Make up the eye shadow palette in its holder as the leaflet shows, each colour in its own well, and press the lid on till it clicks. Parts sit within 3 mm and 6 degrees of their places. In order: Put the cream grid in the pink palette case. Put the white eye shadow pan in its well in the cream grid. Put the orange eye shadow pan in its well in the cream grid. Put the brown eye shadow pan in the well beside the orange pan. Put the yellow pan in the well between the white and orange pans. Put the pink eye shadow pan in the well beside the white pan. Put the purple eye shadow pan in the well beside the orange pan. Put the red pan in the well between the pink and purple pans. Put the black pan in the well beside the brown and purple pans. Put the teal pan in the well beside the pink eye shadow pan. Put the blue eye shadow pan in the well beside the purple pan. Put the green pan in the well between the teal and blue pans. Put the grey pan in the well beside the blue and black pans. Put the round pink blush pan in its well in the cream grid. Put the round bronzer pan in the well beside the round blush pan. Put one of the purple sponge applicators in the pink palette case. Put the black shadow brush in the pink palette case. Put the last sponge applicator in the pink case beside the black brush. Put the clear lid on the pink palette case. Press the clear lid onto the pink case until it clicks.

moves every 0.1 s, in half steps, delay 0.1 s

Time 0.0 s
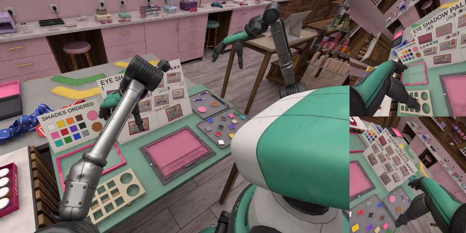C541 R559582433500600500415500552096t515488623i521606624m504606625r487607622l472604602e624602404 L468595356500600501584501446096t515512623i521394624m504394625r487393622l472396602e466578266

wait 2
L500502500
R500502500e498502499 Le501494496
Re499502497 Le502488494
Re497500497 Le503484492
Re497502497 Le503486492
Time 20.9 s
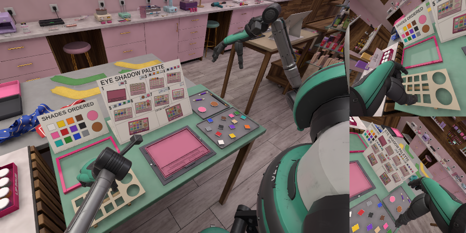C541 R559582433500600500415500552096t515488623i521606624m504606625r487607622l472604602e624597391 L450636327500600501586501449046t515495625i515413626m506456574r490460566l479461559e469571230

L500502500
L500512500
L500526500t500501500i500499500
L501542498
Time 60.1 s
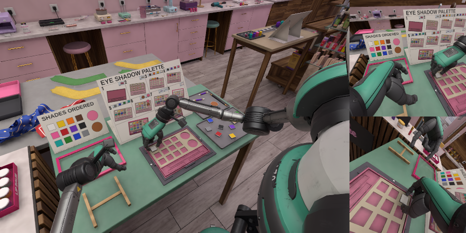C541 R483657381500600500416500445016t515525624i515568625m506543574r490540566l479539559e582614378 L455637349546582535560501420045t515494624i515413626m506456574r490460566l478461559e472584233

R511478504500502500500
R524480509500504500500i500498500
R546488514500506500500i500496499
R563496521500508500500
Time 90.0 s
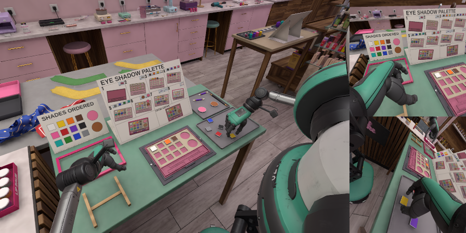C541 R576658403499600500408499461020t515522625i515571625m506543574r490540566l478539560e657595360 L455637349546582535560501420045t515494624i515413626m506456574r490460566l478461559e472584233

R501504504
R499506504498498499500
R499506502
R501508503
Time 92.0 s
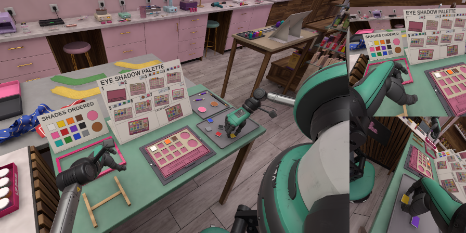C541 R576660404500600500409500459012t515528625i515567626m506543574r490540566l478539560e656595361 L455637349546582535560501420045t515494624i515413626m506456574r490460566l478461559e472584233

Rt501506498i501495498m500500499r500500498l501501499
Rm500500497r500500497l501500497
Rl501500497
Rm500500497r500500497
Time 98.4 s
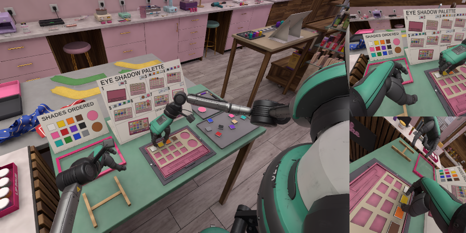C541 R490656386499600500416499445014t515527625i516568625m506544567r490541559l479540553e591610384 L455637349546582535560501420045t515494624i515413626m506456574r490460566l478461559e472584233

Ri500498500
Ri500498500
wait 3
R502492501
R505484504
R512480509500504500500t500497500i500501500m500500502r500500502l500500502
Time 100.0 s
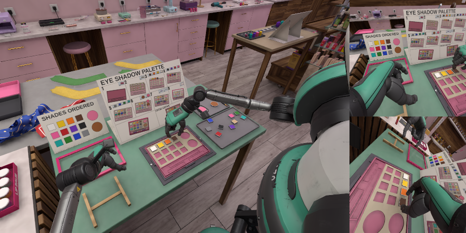C541 R507652396499600501404500471018t515524625i515569625m506545572r490539565l478539559e612607387 L455637349546582535560501420045t515494624i515413626m506456574r490460566l478461559e472584233

R569500540500534500500i500501500m500499501
R571500540500534500500m500499501
R571500540500534500500e566470488
R570500542501534498500
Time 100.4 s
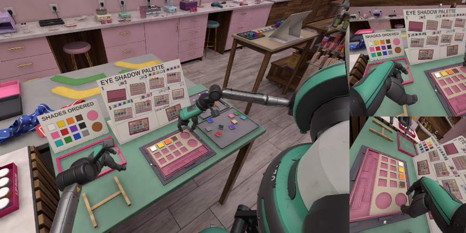C541 R522652404499600500400499495018t515524625i515570625m507544573r490540566l479539560e627600387 L455637349546582535560501420045t515494624i515413626m506456574r490460566l478461559e472584233

R570500542501534498500m500500501
R571498540501534498500
R571500540500534500500
R570500542500534500500
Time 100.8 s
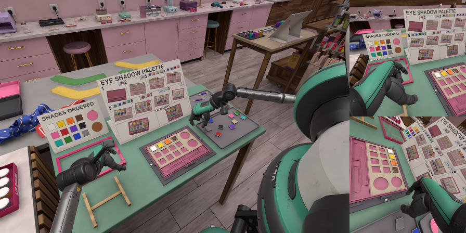C541 R536652413499600500402499520018t515524625i515570625m507544574r490540566l479539560e640595382 L455637349546582535560501420045t515494624i515413626m506456574r490460566l478461559e472584233

R570502542499534497500
R570502542499534497500
R570502542501534498500t500499499
R568502542501534498500
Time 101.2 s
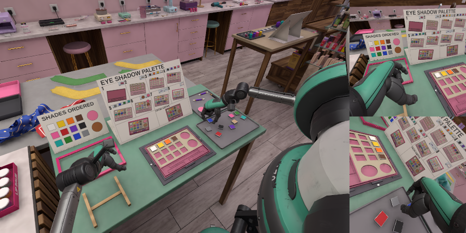C541 R551652421499600500410499543018t515524625i515570625m507544575r490540566l479539560e648596373 L455637349546582535560501420045t515494624i515413626m506456574r490460566l478461559e472584233

R569502540501534498500t500499500
R569500538501536498500
R570498536501534498500
R564498536500532500500
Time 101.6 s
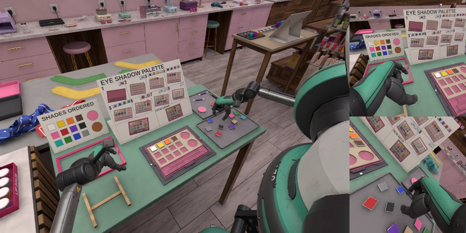C541 R563652429499600500421500561019t515523624i515570625m507544575r490540566l479539560e652599365 L455637349546582535560501420045t515494624i515413626m506456574r490460566l478461559e472584233

R560498534500530500500
R554500532501526498500
R547500528501524498500
R539504522500520500500
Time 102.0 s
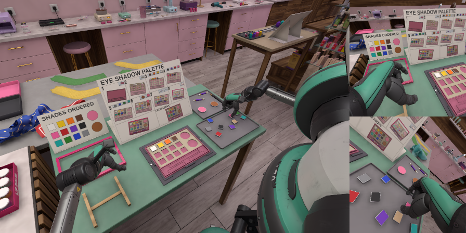C541 R577652436499600500437499578019t515523625i515570625m507544575r490540566l479539560e654601359 L455637349546582535560501420045t515494624i515413626m506456574r490460566l478461559e472584233

R530508517500516500500
R519516511
R509520505501504498500
R504520501
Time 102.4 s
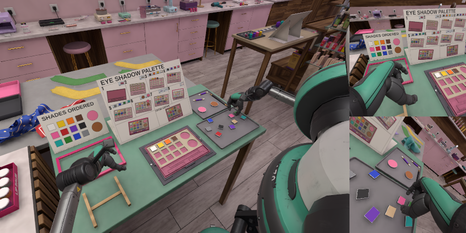C541 R584653441500600500447500585019t515523625i515570625m507544575r490540566l479539560e654602357 L455637349546582535560501420045t515494624i515413626m506456574r490460566l478461559e472584233

R500516500
hold
hold
hold
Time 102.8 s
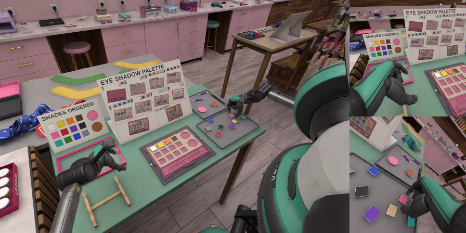C541 R585657441500600500448500586019t515523625i515570625m507544575r490540566l479539560e653603356 L455637349546582535560501420045t515494624i515413626m506456574r490460566l478461559e472584233

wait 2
R498502499
R497502501500498500500
R497504503
R497506501
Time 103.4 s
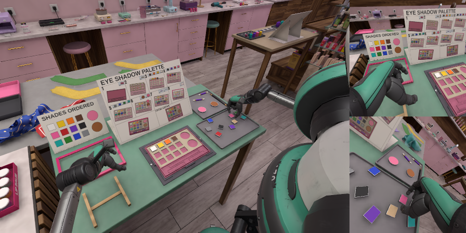C541 R585657441500600500448500585019t515523625i515570625m507544575r490540566l479539560e653603357 L455637349546582535560501420045t515494624i515413626m506456574r490460566l478461559e472584233

R497508501500498500500
R498506499
R500506500
R500506500
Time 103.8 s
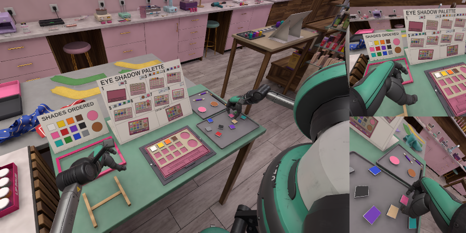C541 R584659441500600500447500585019t515523625i515570625m507544575r490540566l479539560e652603357 L455637349546582535560501420045t515494624i515413626m506456574r490460566l478461559e472584233

R502508501
R502508501
R500508500
R500500500
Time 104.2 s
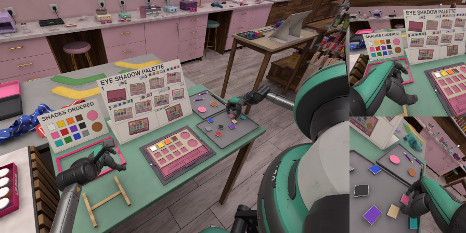C541 R584660441500600500447500585019t515523625i515570625m507544575r490540566l479539560e652603357 L455637349546582535560501420045t515494624i515413626m506456574r490460566l478461559e472584233

hold
hold
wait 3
Rt500505500i500497501
Rt500506500i500496500
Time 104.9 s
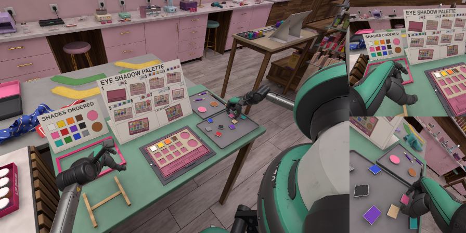C541 R584660441500600500447500585019t515523625i515570625m507544575r490540566l479539560e652603357 L455637349546582535560501420045t515494624i515413626m506456574r490460566l478461559e472584233

Rt500506500i500495500
Rt500505500i500493500
Rt500505500
Rt501504499i501497499m500500499
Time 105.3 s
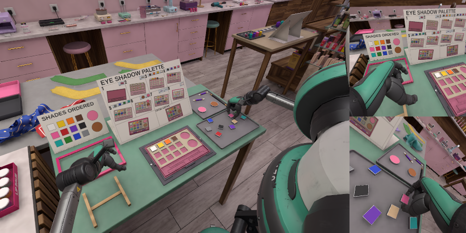C541 R584660441500600500447500585012t515528625i515567626m507544575r490540566l479539560e652603357 L455637349546582535560501420045t515494624i515413626m506456574r490460566l478461559e472584233

Rt501506498i501494498m500500497r500500497l500500498
hold
Rt500509498i501492498m500500497r500500497l500500497
Rm500500497r500500497
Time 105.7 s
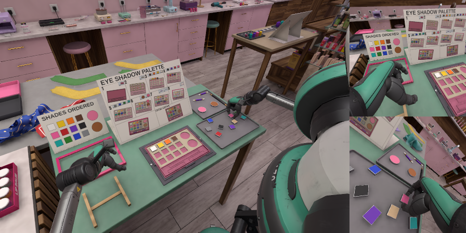C541 R584660441500600500447500585011t515529624i515566626m507544572r490540563l479539558e652603357 L455637349546582535560501420045t515494624i515413626m506456574r490460566l478461559e472584233

Ri501492498m500500497l500500498
hold
Rm500500497r500501498l500501498
R500498500
R501492498
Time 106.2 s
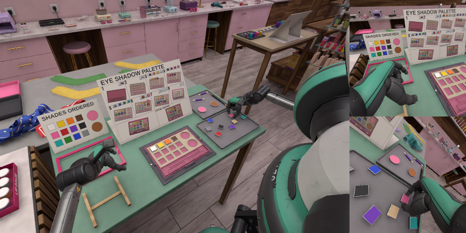C541 R584660441500600500447500585011t515529625i515566626m507544568r490540560l479539555e652603357 L455637349546582535560501420045t515494624i515413626m506456574r490460566l478461559e472584233

R501482498
R500472500
R496466499
R486468491500494500500
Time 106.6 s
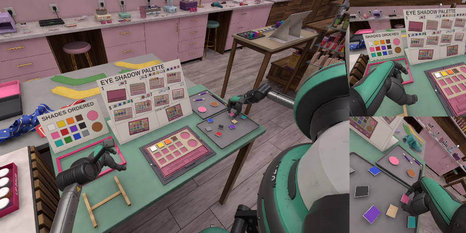C541 R584658441500600500447500585011t515529625i515566626m507544567r491541559l479540554e653603357 L455637349546582535560501420045t515494624i515413626m506456574r490460566l478461559e472584233

R473474482500488500500
R457488472500480500500
R445498465500474500500
R435500455500468500500
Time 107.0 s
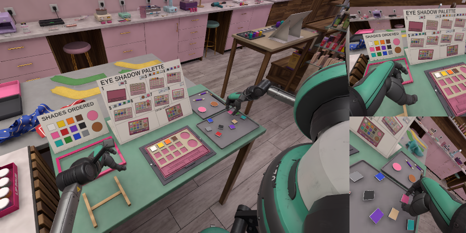C541 R579652438500600501440500580011t515529625i515566626m507544567r491541559l479540554e653601358 L455637349546582535560501420045t515494624i515413626m506456574r490460566l478461559e472584233

R431496450499466502500
R428494446499466502500
R429496444499466502500
R428498446500464500500e488486538
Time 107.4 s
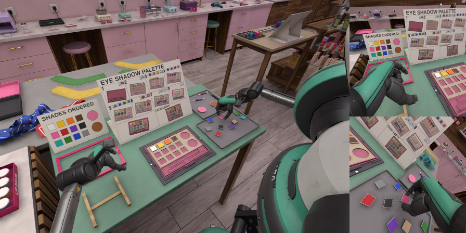C541 R565652428500600500423500564011t515529625i515566626m507544567r491541559l479540554e652600363 L455637349546582535560501420045t515494624i515413626m506456574r490460566l478461559e472584233

R428498446500464500500
R427500448498464499500
R425500449497466501500
R423500449499466502500
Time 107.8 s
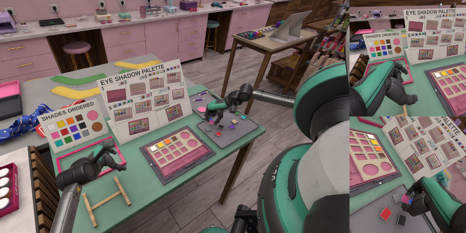C541 R550652417500600500410500543010t515529625i515566626m507544567r491541559l479540554e648598371 L455637349546582535560501420045t515494624i515413626m506456574r490460566l478461559e472584233

R423500447499466502500t502508498r499501499l500501499
R425498448499464502500
R427498448499464502500
R427498448499466502500
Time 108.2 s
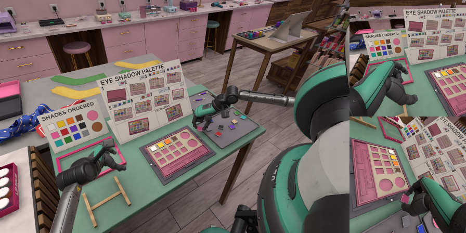C541 R534652406500600500402500519010t515529625i515566626m507544567r490542559l478541553e639597381 L455637349546582535560501420045t515494624i515413626m506456574r490460566l478461559e472584233

R427498448499466502500
R425496448499466502500
R425496448499466502500
R425496448500466500500
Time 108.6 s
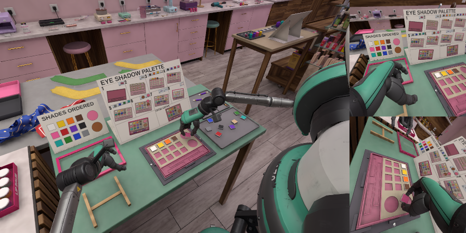C541 R519651395500600500400500494010t516529625i515566626m507544567r490542558l478541553e626601386 L455637349546582535560501420045t515494624i515413626m506456574r490460566l478461559e472584233

R427498448500466500500
R432498452499468502500
R439498457499470502500t500507498
R444498461499472502500
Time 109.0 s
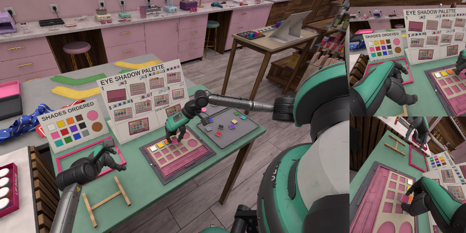C541 R504651385500600500404500470010t516529625i515566626m507544567r490542558l478541553e610608386 L455637349546582535560501420045t515494624i515413626m506456574r490460566l478461559e472584233

R447498464499476502500
R452498468500478500500
R459500472500482500500
R468504478500486500500
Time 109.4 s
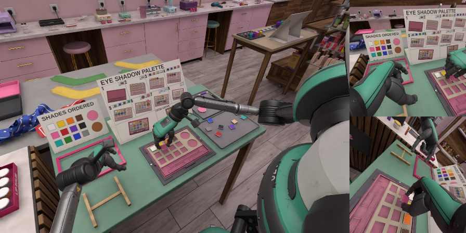C541 R493651377500600500412500453011t515529624i515566625m507544567r490542558l478541553e596610385 L455637349546582535560501420045t515494624i515413626m506456574r490460566l478461559e472584233

R478510484500490500500
R488514491499494502500
R494518498499496502500
R498518499
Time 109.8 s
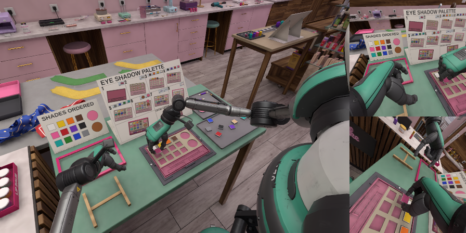C541 R488653374500600500416500446011t515529624i515566625m507544567r490542558l478541553e590611383 L455637349546582535560501420045t515494624i515413626m506456574r490460566l478461559e472584233

R500512500
hold
hold
R500500500
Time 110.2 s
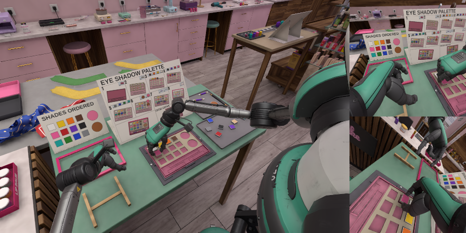C541 R488656373500600500416500445011t515529624i515566625m507544567r490542558l478541553e590612383 L455637349546582535560501420045t515494624i515413626m506456574r490460566l478461559e472584233

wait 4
R500500500
R501504498
hold
R501504498
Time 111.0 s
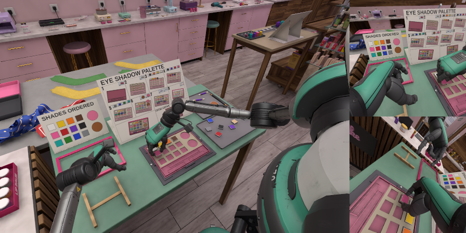C541 R488656373500600500416500445011t515529624i515566625m507544567r490542558l478541553e590612383 L455637349546582535560501420045t515494624i515413626m506456574r490460566l478461559e472584233

R500502500t499508498i501491498
hold
hold
hold
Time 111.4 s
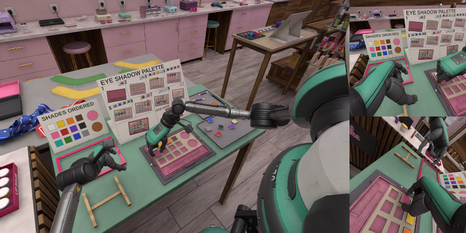C541 R488657373500600500416500445010t514529624i515565626m507544567r490542558l478541553e590612382 L455637349546582535560501420045t515494624i515413626m506456574r490460566l478461559e472584233

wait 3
R502500501500504500500
R502500501500508500500
Rt501507499
R500498500500504500500
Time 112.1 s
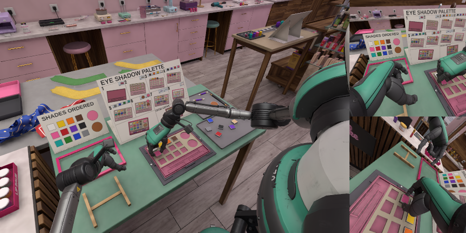C541 R488657373500600500415500447010t514529624i515565626m507544567r490542558l478541553e590612382 L455637349546582535560501420045t515494624i515413626m506456574r490460566l478461559e472584233

hold
hold
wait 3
R501500498
hold
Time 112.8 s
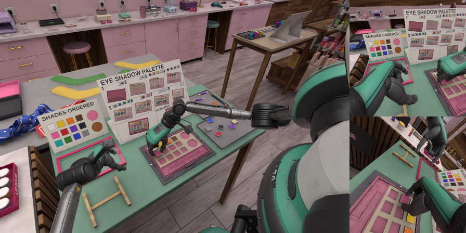C541 R488657373500600500414500449011t514528625i515565625m507544566r490542558l478541553e591612382 L455637349546582535560501420045t515494624i515413626m506456574r490460566l478461559e472584233

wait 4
Rt502508498i501493498
hold
hold
Rt500504499i500496499
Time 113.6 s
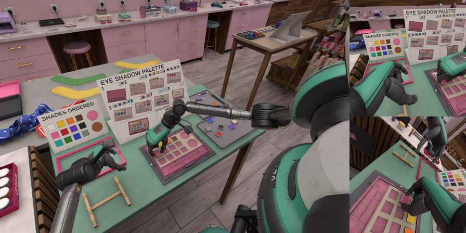C541 R488657373500600500414500449011t515529625i515565625m507544566r490542558l478541553e591612382 L455637349546582535560501420045t515494624i515413626m506456574r490460566l478461559e472584233

Rt499500500i500499500
Rt499499500i500501500
Rt499498500i500502500
Rt500498500i500502500
